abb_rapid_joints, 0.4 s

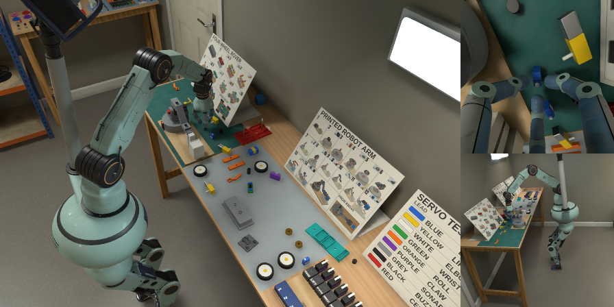R joints -30 41 85 -5 48 79, 484 286 896, 0 0 -100, 69 -73 0, 24, tips 0 -20 147, 17 10 147, -17 10 147. Torso joints 278. Base. Camera -54 -954 2008, 34 63 -70, 88 -48 -1
MoveAbsJ [-29.6,40.5,84.6,-4.9,48.3,79.2], vmax, fine, tool0;
g_MoveTo 23.7;
Set_thumb [0.0,-20.2,146.8];
Set_index [17.0,9.6,146.5];
Set_middle [-17.0,10.1,146.9];
Set_torso [278.1];
Set_base [0.0,0.0,0.0];

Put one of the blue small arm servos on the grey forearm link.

MoveAbsJ [-29.5,42.2,84.9,-5.0,46.4,78.7], vmax, fine, tool0;
g_MoveTo 24.1;
Set_thumb [0.0,-20.3,146.8];
Set_index [17.3,9.8,146.9];
Set_middle [-17.3,10.3,147.0];
Set_base [0.2,0.0,0.0];
